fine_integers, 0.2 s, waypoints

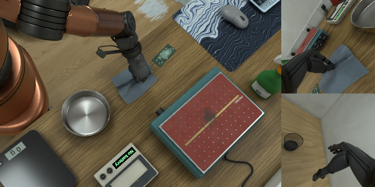R 537 16 993, 0 0 -100, 100 0 0, 81, tips 13 -10 103, 18 89 104, 3 90 105, -11 90 102. L 130 666 773, 0 0 -100, -75 -66 0, 0, tips 13 -32 106, 14 -44 106, 5 -38 53, -8 -36 47. Camera 558 632 1775, -35 4 -93, -4 100 6
53654,1591,99281,-22204,-22223,9,8060,1251,-1033,10330,1776,8897,10428,329,8961,10529,-1056,8988,10219,12976,66571,77282,-28639,12899,-21,0,1300,-3243,10571,1444,-4354,10556,545,-3783,5287,-838,-3646,4662

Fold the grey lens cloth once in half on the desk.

53649,1583,99285,-22205,-22223,3,8060,1251,-1032,10330,1776,8897,10428,329,8961,10529,-1056,8988,10219,12851,66407,76301,-28626,12903,-9,16,1353,-4730,10073,1640,-3069,10040,548,-3785,5278,-835,-3616,4680
